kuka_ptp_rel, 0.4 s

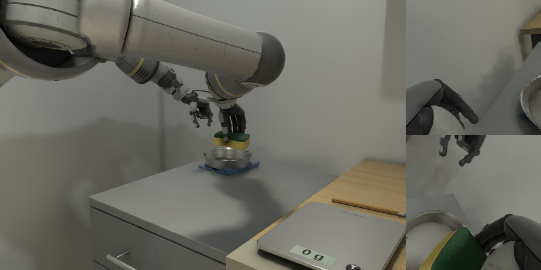R joints 105 27 -90 81 -129 57 -138, 783 -58 825, 3 -10 -99, 93 36 -1, 45, tips 14 8 105, 17 67 106, 3 65 105, -11 63 103, -24 63 91. L joints 120 11 -147 32 12 41 132, 865 108 834, -11 -33 -94, -86 50 -7, 15, tips 12 -20 105, 13 -59 105, 5 -36 62, -8 -34 55, -18 -33 50. Torso joints 146. Camera -64 -654 1046, 76 62 -20, 63 -77 0

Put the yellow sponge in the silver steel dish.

R: PTP_REL {A1 -1.58, A2 -6.07, A3 -0.56, A4 -7.91, A5 -1.49, A6 -1.81, A7 0.58}
R: GRIP(28.4)
R: SET_thumb({thumb_x -0.1, thumb_y 6.1, thumb_z -1.8})
R: SET_index({index_x 0.0, index_y -2.6, index_z -0.8})
R: SET_middle({middle_x -0.2, middle_y -1.4, middle_z -0.5})
L: PTP_REL {A1 -0.06, A2 0.00, A3 0.02, A4 -0.13, A5 0.00, A6 0.08, A7 -0.01}
L: GRIP(15.0)
